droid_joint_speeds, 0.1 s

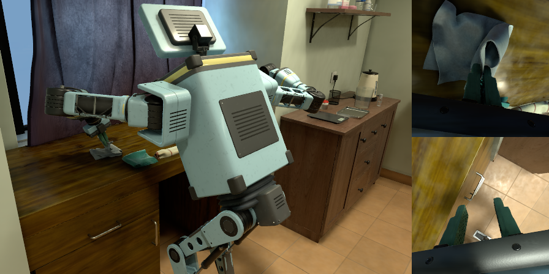R joints 141 125 -93 121 77 -98 43, 242 -632 932, 17 -20 -97, -76 -65 0, 40. L joints 124 41 -111 89 111 -57 40, 564 175 821, 0 -37 -93, 0 -93 37, 3. Torso joints 366. Base. Camera -730 878 1399, 64 -68 -36, -72 -69 4

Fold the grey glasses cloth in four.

[0.00, 0.00, 0.00, -0.01, 0.00, 0.00, 0.00, 0.64, -0.11, 0.09, 0.09, -0.05, 0.11, 0.03, -0.19, 0.96, 0.000, 0.000, 0.000, 0.00]
